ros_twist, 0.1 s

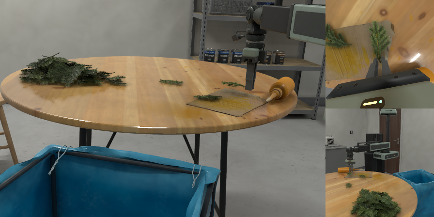R 112 -676 791, 0 0 -100, -61 -80 0, 14. Camera 617 606 1104, -14 -95 -30, -99 13 5

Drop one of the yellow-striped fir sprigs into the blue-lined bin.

twist: {linear: {x: 0.000, y: 0.000, z: 0.116}, angular: {x: 0.00, y: 0.00, z: 0.00}}
gripper: {position: 0.000}
